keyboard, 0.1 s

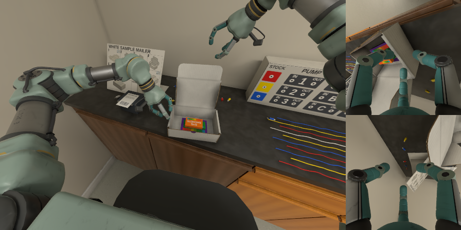R 198 160 559, -35 81 48, -87 -9 -48, 61, tips 0 -40 146, 33 19 146, -33 19 146. L -33 393 389, 42 91 -7, -89 42 15, 44, tips 0 30 147, 26 -15 146, -26 -15 146. Base. Head 13 46. Camera 486, 0 72 69, 100 0 0

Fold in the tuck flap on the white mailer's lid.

R> a4 f1 w4
